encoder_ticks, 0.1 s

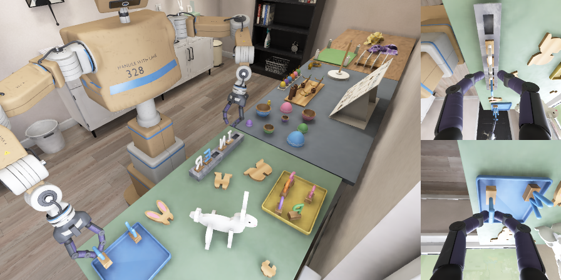R joints 82 71 -105 78 -46 1 9, 440 -545 866, 36 3 -93, 0 100 4, 6, tips 0 -10 146, 0 12 147. L joints 94 33 -107 91 -57 12 -30, 426 169 916, 0 -34 -94, 100 0 0, 23, tips 0 20 146, 0 -20 147. Torso joints 540. Base. Camera 894 -522 1547, -49 57 -66, 77 64 -2
2984,2857,857,2937,1527,2056,2146,6,0,-10,146,0,12,147,3115,2418,826,3083,1404,2190,1710,23,0,20,146,0,-20,147,540,0,0,2048

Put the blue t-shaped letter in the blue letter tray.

2958,2852,855,2930,1559,2054,2145,0,0,-4,143,0,2,143,3115,2418,826,3083,1404,2190,1710,23,0,20,146,0,-20,147,540,0,0,2048
